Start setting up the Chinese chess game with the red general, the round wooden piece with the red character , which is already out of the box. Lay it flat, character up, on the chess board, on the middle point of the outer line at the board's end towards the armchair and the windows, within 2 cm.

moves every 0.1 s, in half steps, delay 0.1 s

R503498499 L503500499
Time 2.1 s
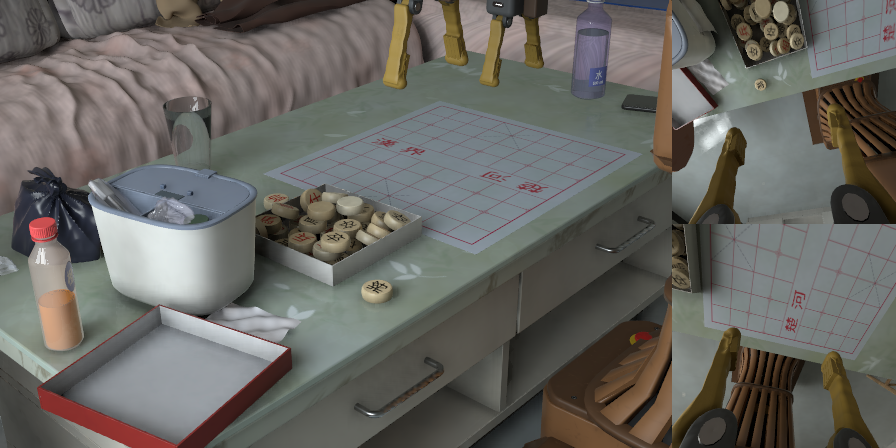C526 R566614597500600500570500571100e629528627 L528591528500600500570500572100e570476501

R501502498 L501502498
R501514498e494534499 L501514498e481528519
R504532497e494550499 L501532498e482546518
R504550497e494568499 L502550496e479562518
R503562499e491576500 L502562496e474568520
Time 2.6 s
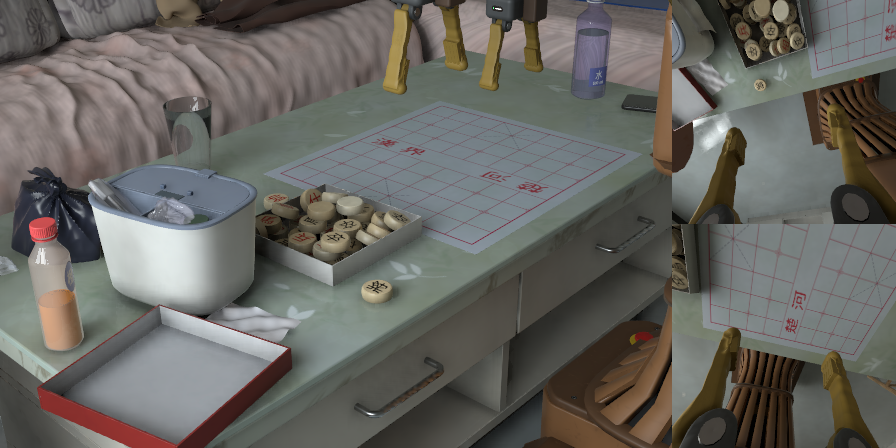C526 R566618597500600500570500571100e629533627 L527595528500600500570500572100e570480502

R501560498e491574500 L502558496e476566521
R501554498e492568498 L503552499e479564518
R501548498e494566499 L503548499e484562519
R503548499e494566499 L503550499e482564518
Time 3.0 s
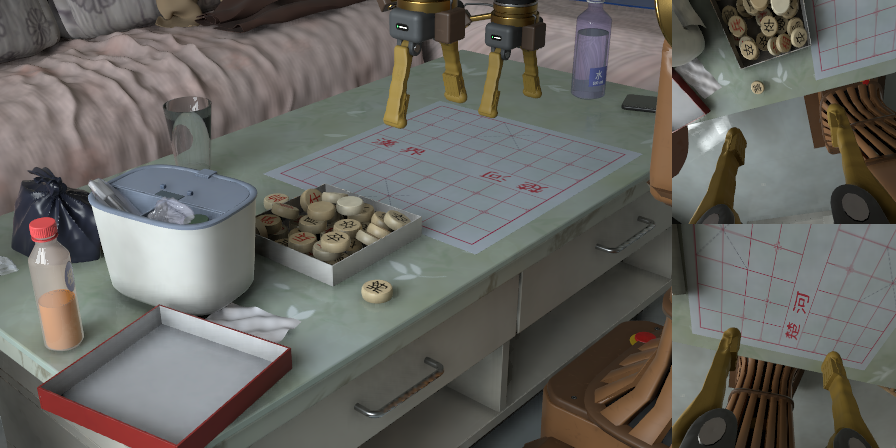C526 R565628597500600500570500571100e629543627 L528605528500600500570500572100e569490502

R503550499e494568499 L501552498e482564518
R503546499e496566500 L501546498e485562515
R503536499e497560501 L501534498e492558511
L501518498
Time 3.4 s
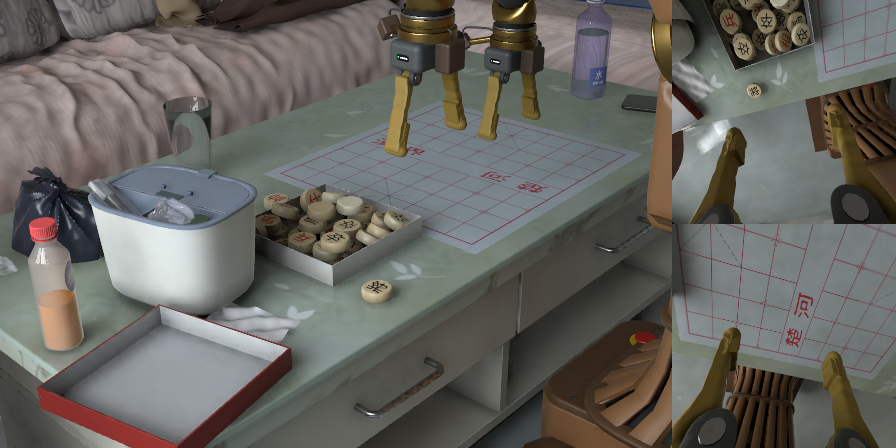C526 R566637597500600500570500571100e629552627 L528614528500600500570500572100e570499502

hold
R501498498
hold
hold
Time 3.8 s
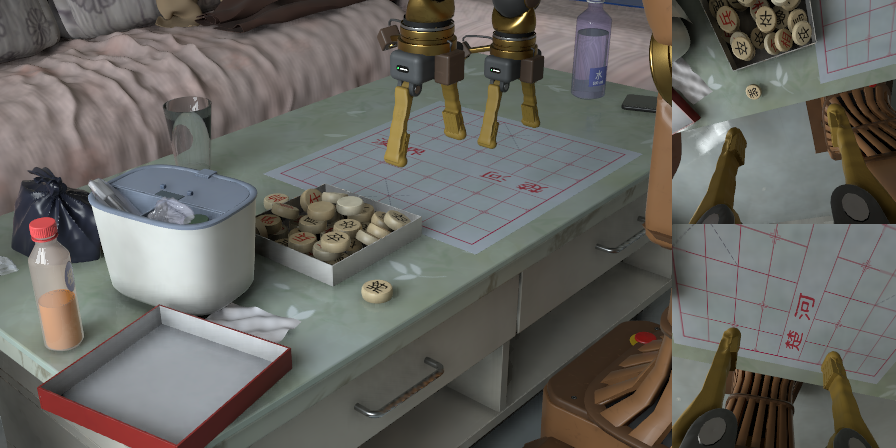C526 R566638597500600500570500571100e629553627 L528615528500600500570500572100e570500501

hold
L488502514502500501500
L472506533503498504500
L447510558504496505500
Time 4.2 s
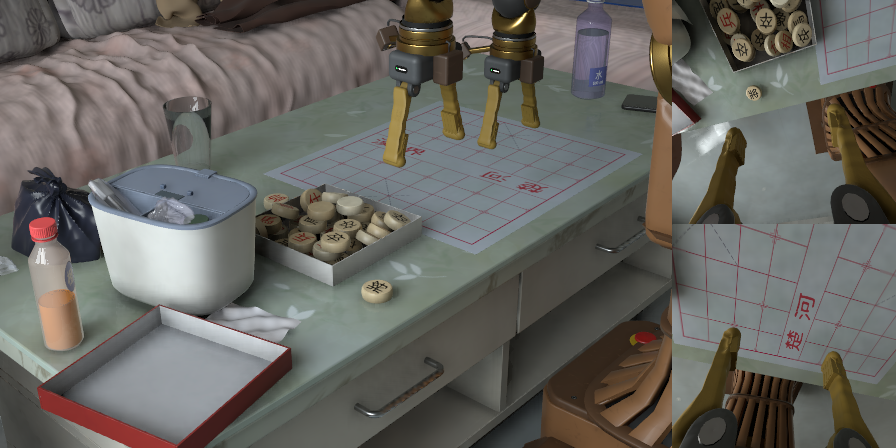C526 R566638597500600500570500571100e629553627 L526616530499600501570500572100e569501503

L431514577505494507500
L419516591507494508500
L416520596509494509468
L413520599509494509500
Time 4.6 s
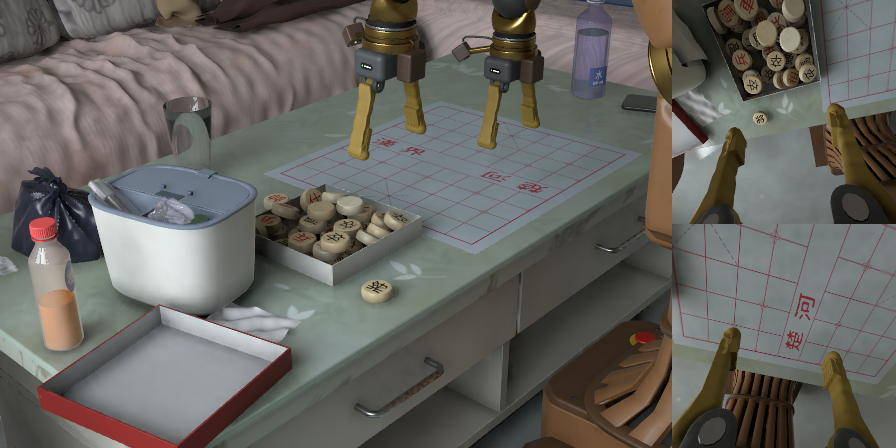C526 R566638597500600500570500571100e629553627 L512619545496600503567500574099e561508512

L410522600508494511500
L410524600508494511500
L413530599510494512500
L413536597511494510500
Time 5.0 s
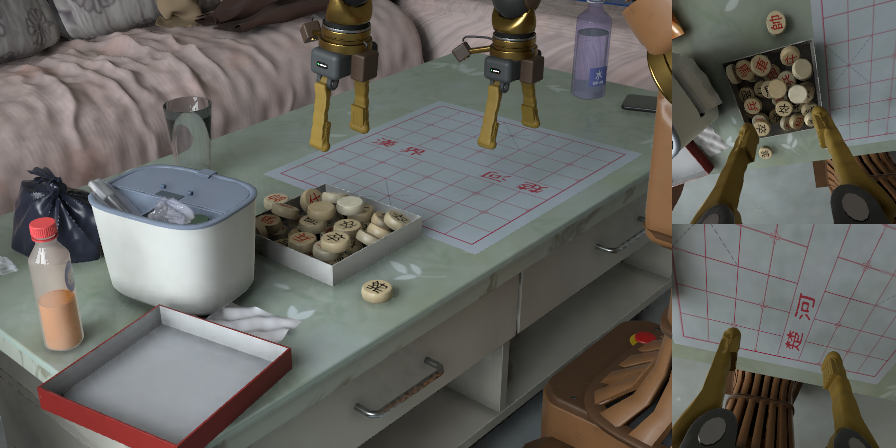C526 R566638597500600500570500571100e629553627 L497623562490599507564501577068e553519523

L414544595510494512500
L419556591508494511500
L426568586508494511500
L441582571509494509500
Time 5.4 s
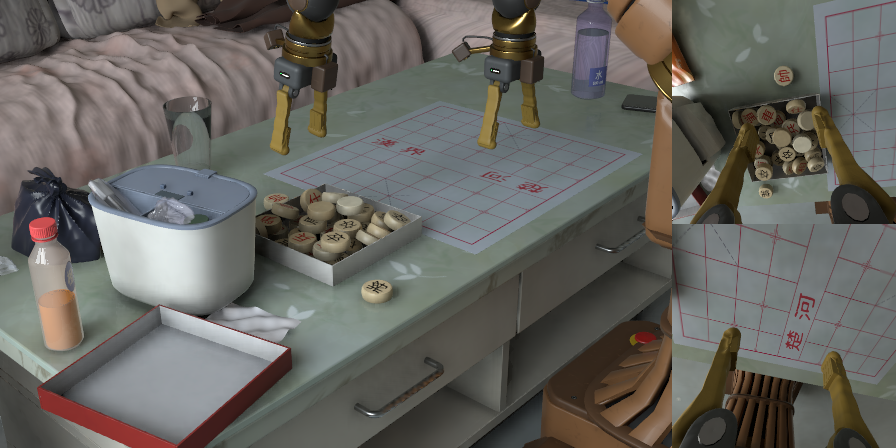C526 R566638597500600500570500571100e629553627 L482632579485598511561501579068e545537532

L454590553509494509500
L472588533
L485576517
L495554506
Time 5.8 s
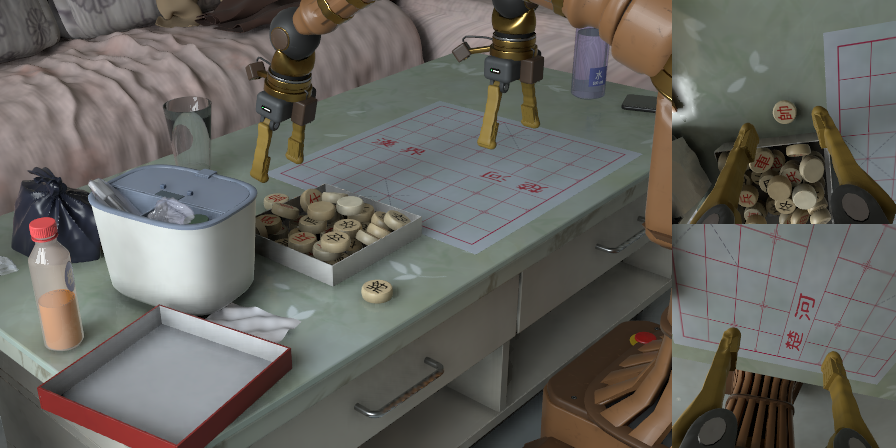C526 R566638597500600500570500571100e629553627 L475648587481597513559500580068e540556537

L500536500
L504518497
hold
hold
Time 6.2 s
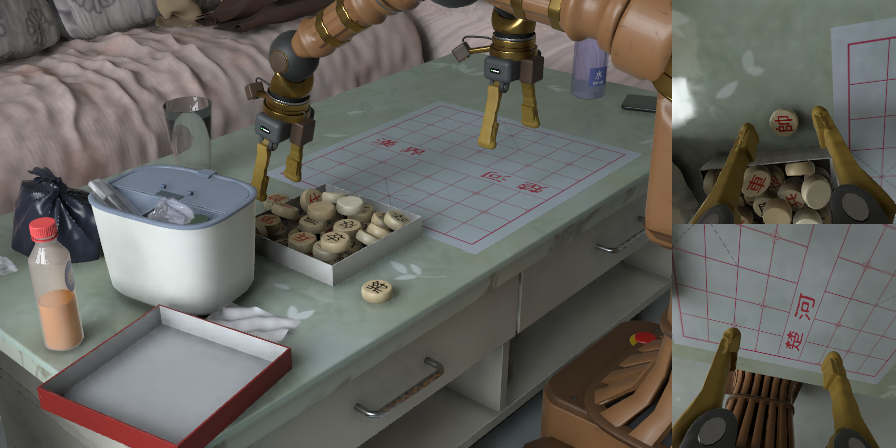C526 R566638597500600500570500571100e629553627 L475653587481597514559500581068e539560537

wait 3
L505496496
hold
L505494496
hold
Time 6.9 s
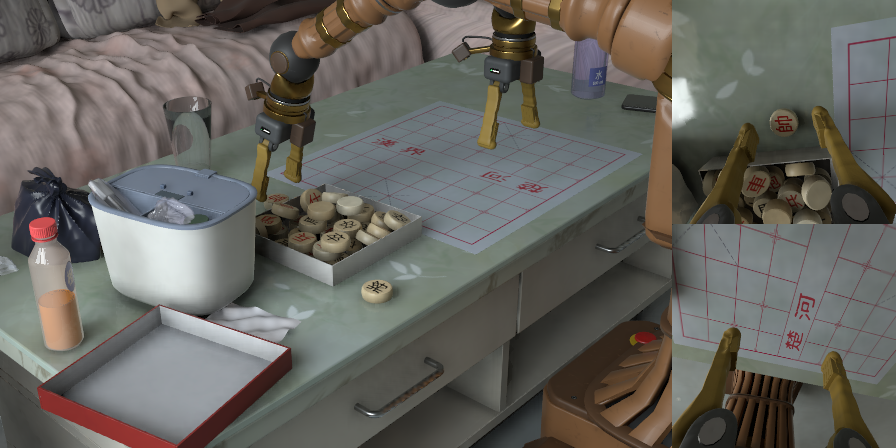C526 R566638597500600500570500571100e629553627 L475653587481597514559500580068e539560537

hold
hold
L504508493
L505518491
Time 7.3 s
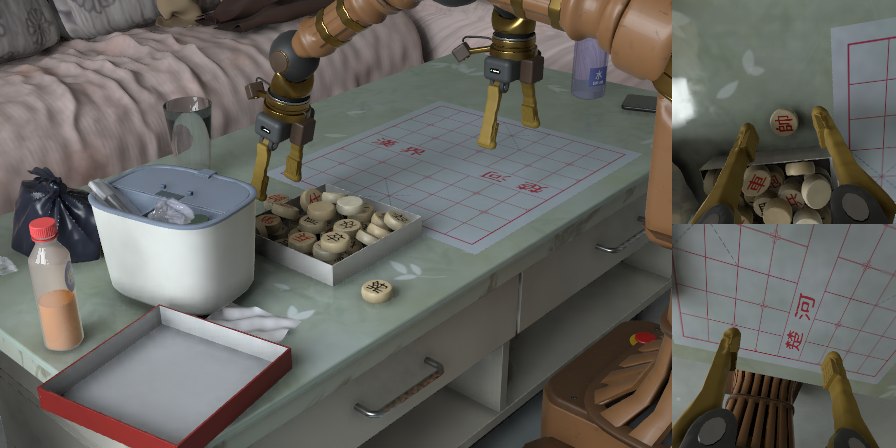C526 R566638597500600500570500571100e629553627 L475652587481597514559500580068e539560537

L503526490
L504526493
L503518495
L505510496
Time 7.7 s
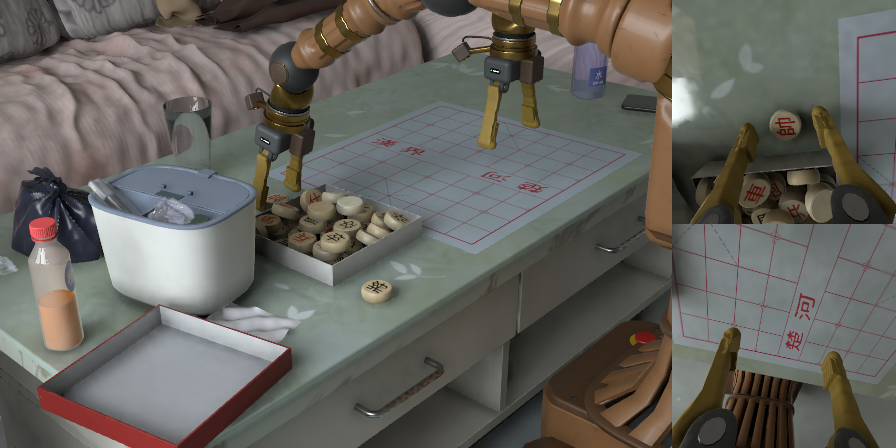C526 R566638597500600500570500571100e629553627 L475657586481597514559500580068e539563537

hold
L506498497
L506498497500500500460
L506498497500500500460
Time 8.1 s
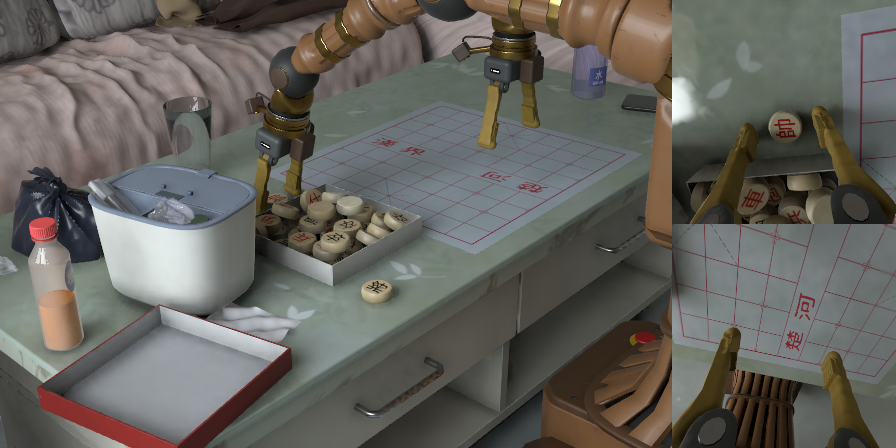C526 R566638597500600500570500571100e629553627 L475658587481597514559500580065e539564537

L505496496500500500460
hold
L505496496
hold
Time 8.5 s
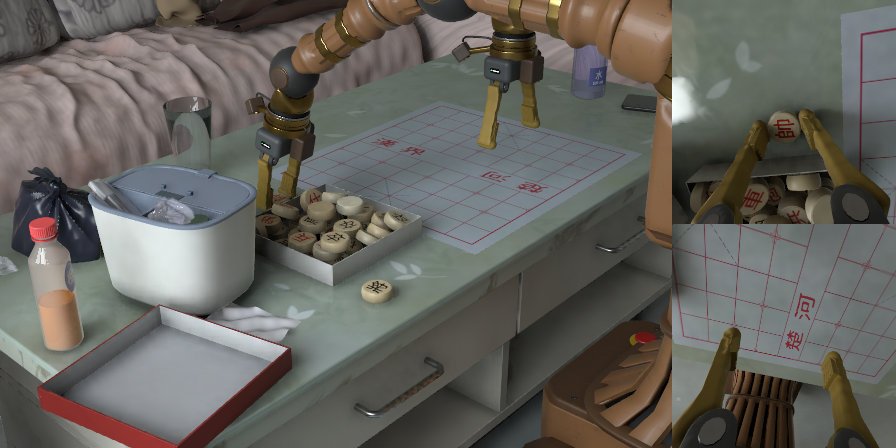C526 R566638597500600500570500571100e629553627 L475658587481597514559500580039e539564537

L505494496
L505480496
L505460496
L505440496
L505432494
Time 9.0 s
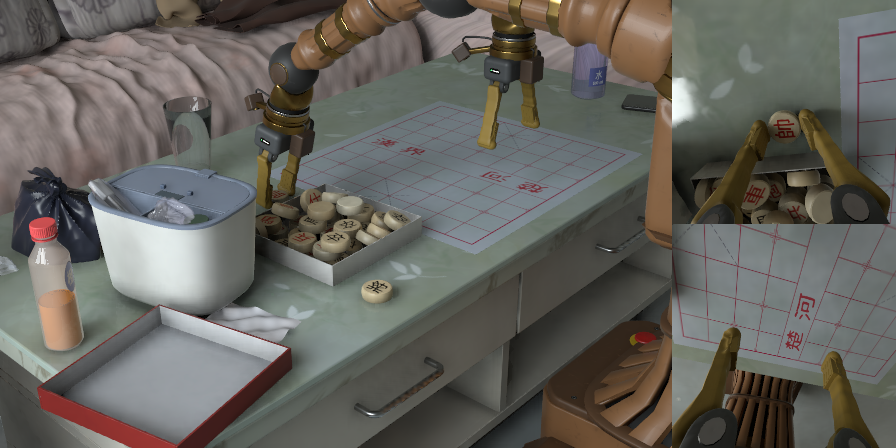C526 R566638597500600500570500571100e629553627 L474654587481597514559500580039e539560537

L505440496
L506454497
hold
L505488496
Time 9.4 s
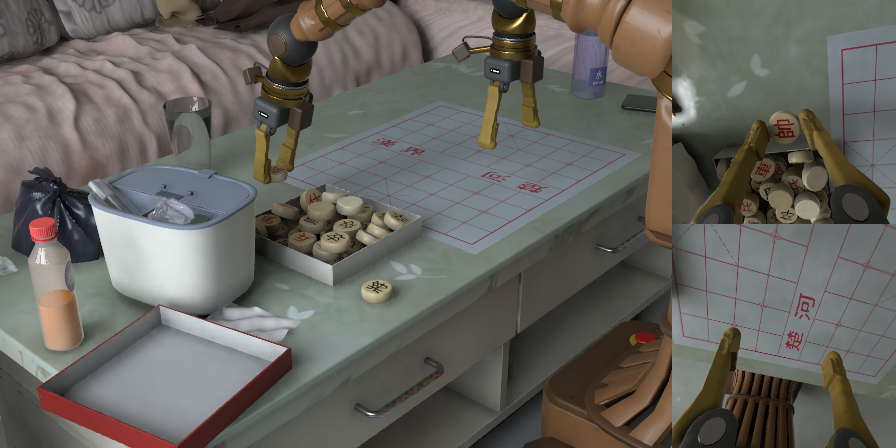C526 R566638597500600500570500571100e629553627 L475645587481597514559500580039e540554536

hold
hold
L516494508502482501500
L528494524502462501500
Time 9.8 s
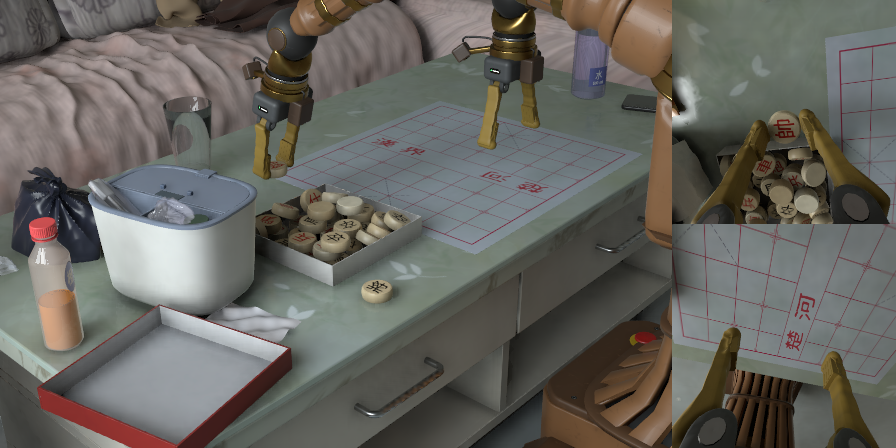C526 R566638597500600500570500571100e629553627 L475644587481597514559500581039e540553537

L542490536499444502500
L550490537499436502500
L560490531499430502500
L566490525500428500500
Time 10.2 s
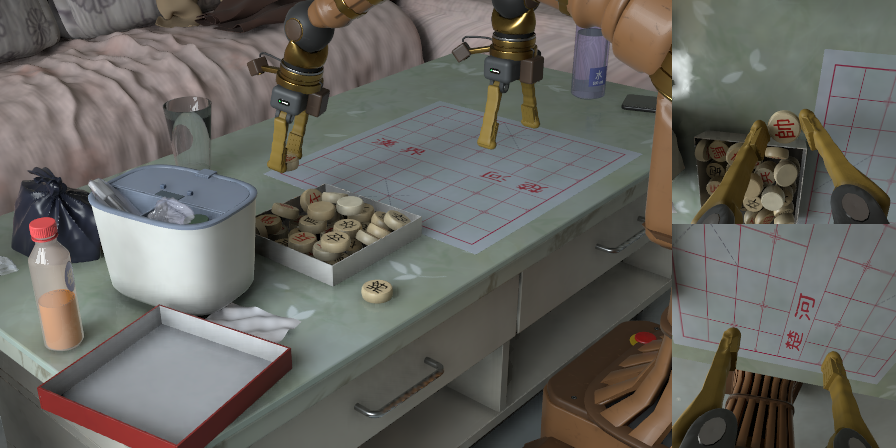C526 R566639597500600500570500571100e629553627 L481643593477597507530500595039e550554545

L569492515500428500500
L570492505500430500500
L570494496500428500500e535520527
L570498487500428500500e523512516
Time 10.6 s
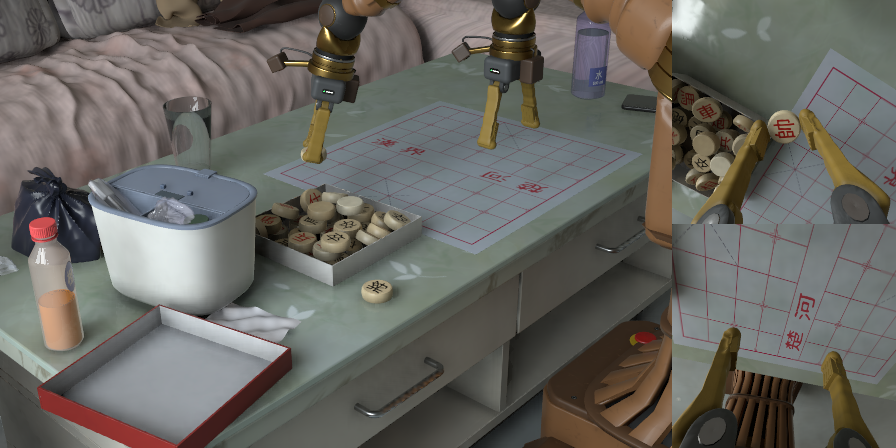C526 R566638597500600500570500571100e629553627 L492642596476597496487501599039e560553552

L570502478500428500500e510506507
L568506470500430500500e502502501
L562514463500432500500e495506497
L554522461500438500500e486512497
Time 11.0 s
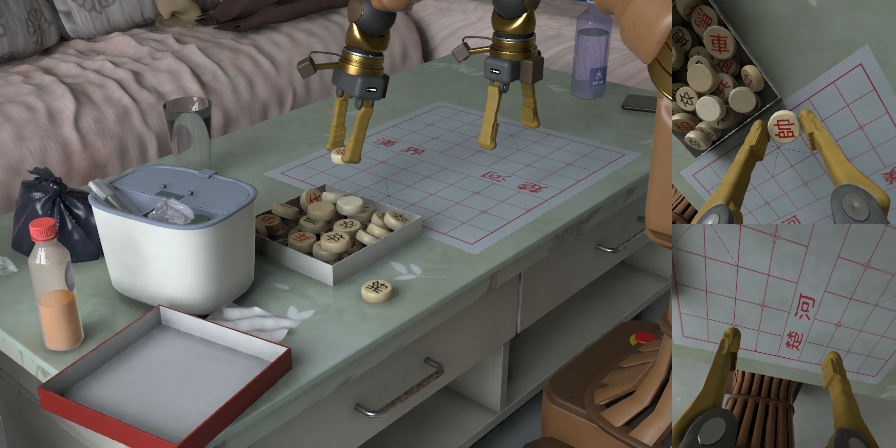C526 R566639597500600500570500571100e629553627 L504643592479597487447500585039e564548553

L541538460500456500500e476520494
L527550465e465530493
L516550474
L508538484
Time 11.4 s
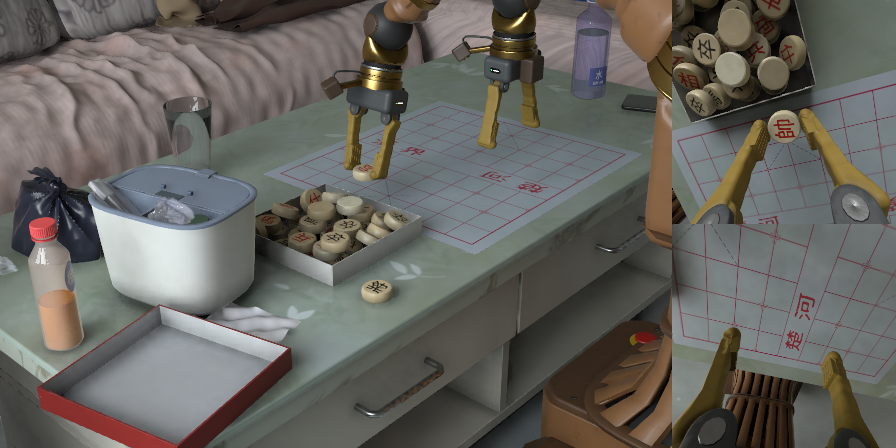C526 R566638597500600500570500571100e629553627 L510650586483597482428500570039e562548551

L504520493
hold
hold
hold
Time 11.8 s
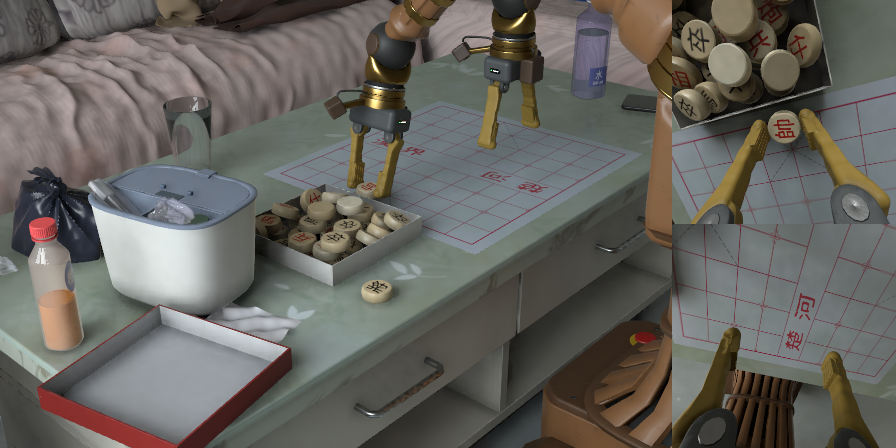C526 R566639597500600500570500571100e629553627 L511654585483597482428500569039e561549552

L504506497
L505514498
L504518497
L503516499
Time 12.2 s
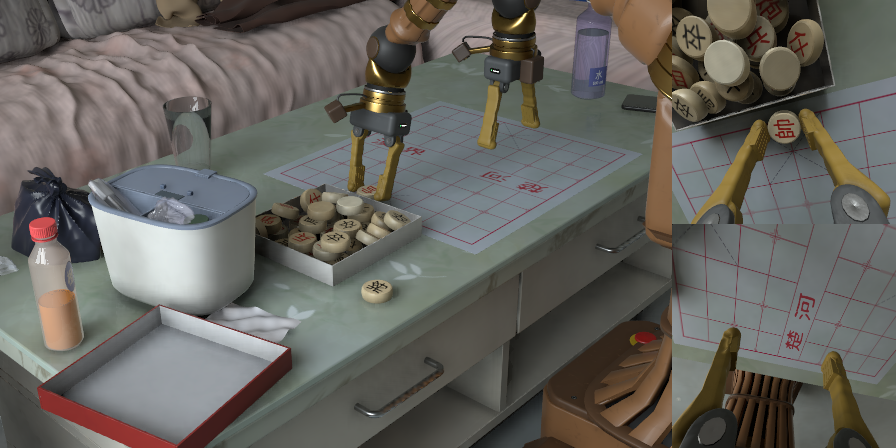C526 R566639597500600500570500571100e629553627 L511656585483597482428500570039e561551552

L501510498
L504506497
hold
L504498497500500500516
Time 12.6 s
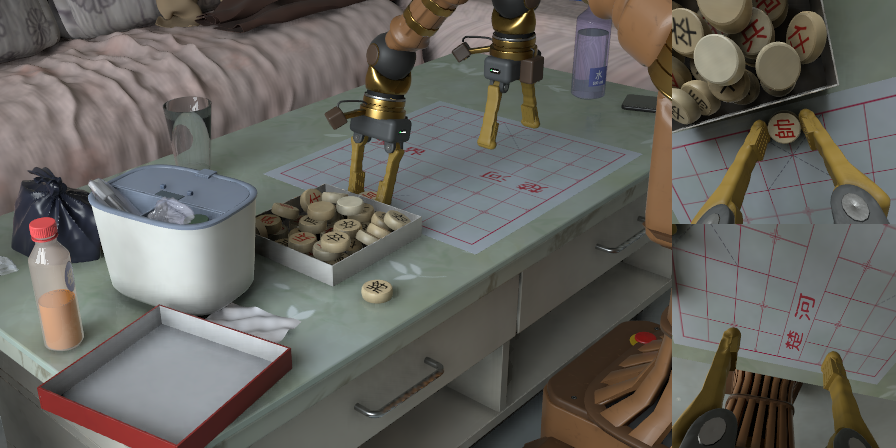C526 R566638597500600500570500571100e629553627 L511658585483597482428500570039e561552552

hold
hold
hold
L501496498
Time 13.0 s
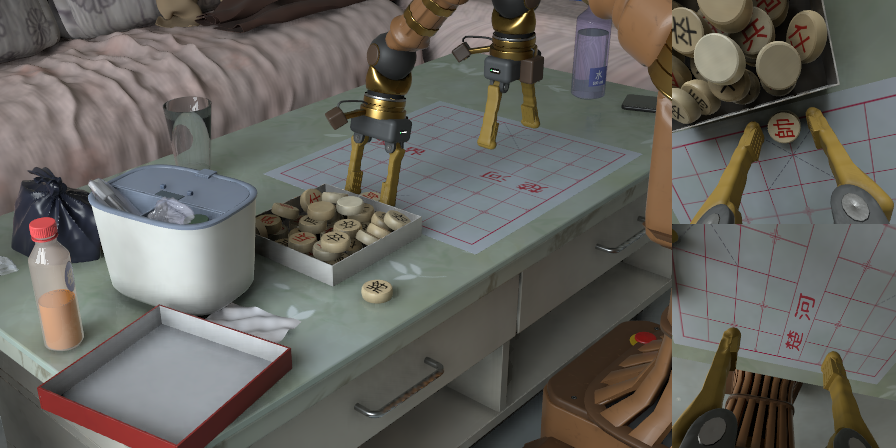C526 R566638597500600500570500571100e629553627 L511658585483597482428500570055e561552552

L502480496e481514493
L504460497
L505428494
L510406489500500500540e499452479
L516392481500500500540
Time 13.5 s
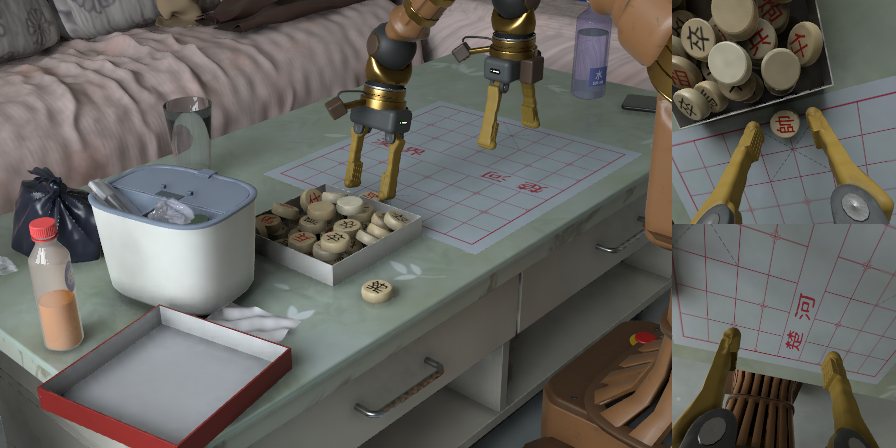C526 R566639597500600500570500571100e629553627 L511650585483597482428500570055e562544550

L524392472501500498540
L530408464501500498528
L535428459
L533452463
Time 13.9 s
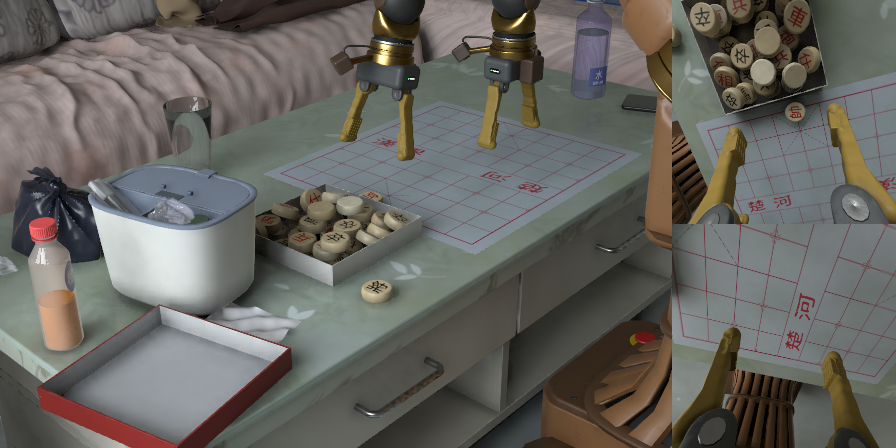C526 R566638597500600500570500571100e629553627 L515633580483597483428500570100e567529543

L526470471e499486488
L516486481
L510494489
hold
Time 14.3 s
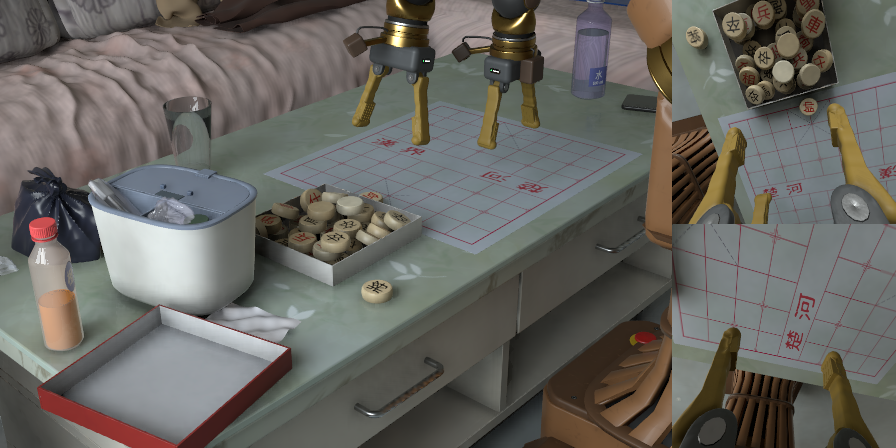C526 R566639597500600500570500571100e629553627 L519628576483597483428500570100e569524540

hold
hold
hold
hold
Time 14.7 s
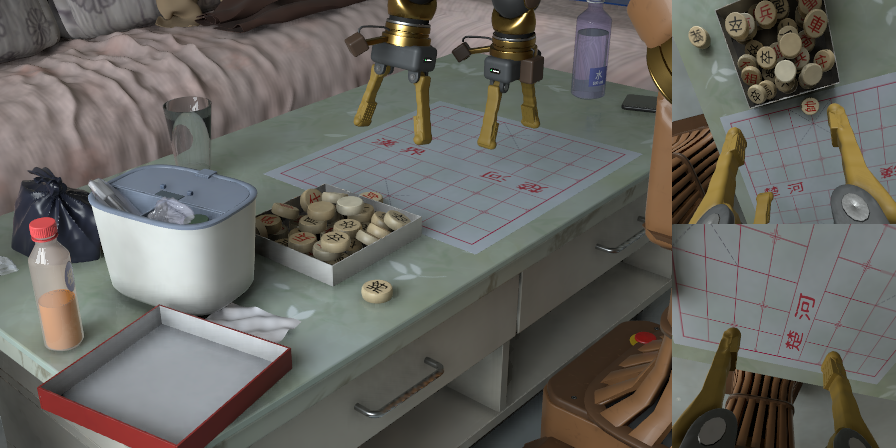C526 R566638597500600500570500571100e629553627 L519628575483597482428500570100e569524540

hold
hold
hold
hold
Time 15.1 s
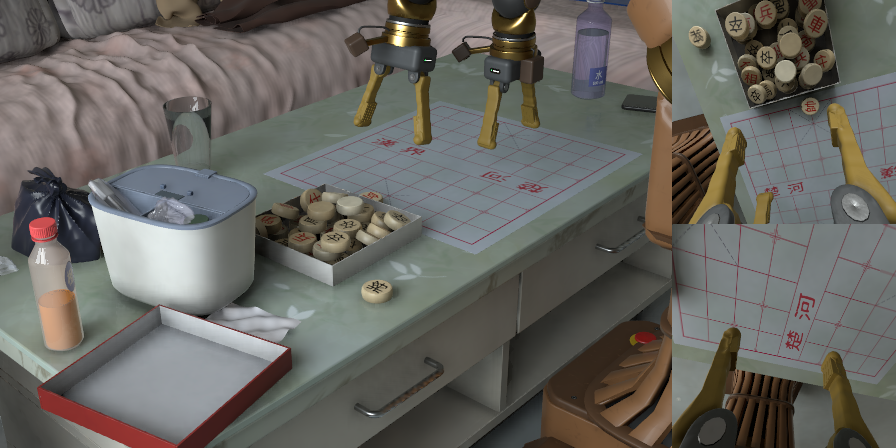C526 R566638597500600500570500571100e629553627 L519628575483597482428500570100e569524540

hold
hold
hold
hold
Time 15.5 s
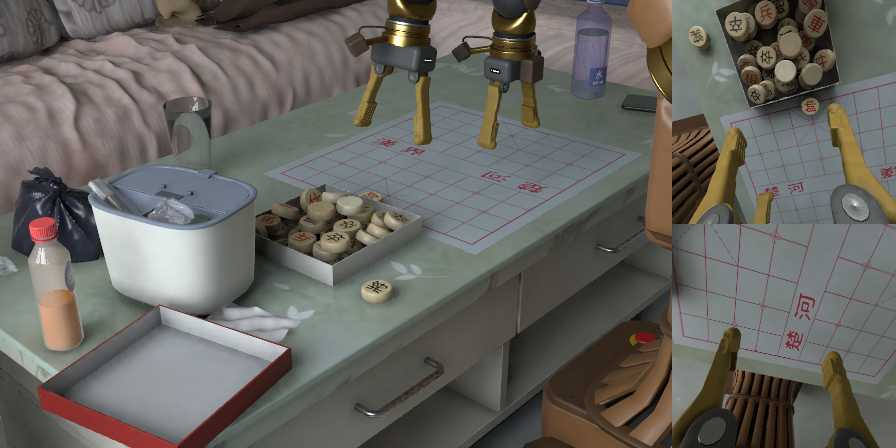C526 R566638597500600500570500571100e629553627 L519628575483597482428500570100e569524540

done
